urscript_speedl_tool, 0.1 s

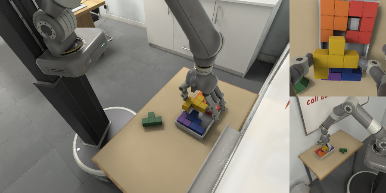R 158 558 449, 1 100 -1, 77 -2 -64, 82, tips 0 -57 176, 30 95 177, 0 48 178, -30 94 177. Base. Camera 646, -9 74 67, 99 12 0

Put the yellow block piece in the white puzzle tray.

speedl(in_tool([0.013, 0.011, 0.029, 0.00, 0.00, 0.00]), a=5)
rq_move(142)
set_thumb([0.000, 0.000, 0.000])
set_index([0.000, 0.000, 0.000])
set_middle([0.000, 0.000, 0.000])
set_ring([0.000, 0.000, 0.000])
set_base([0.000, 0.000, 0.00])
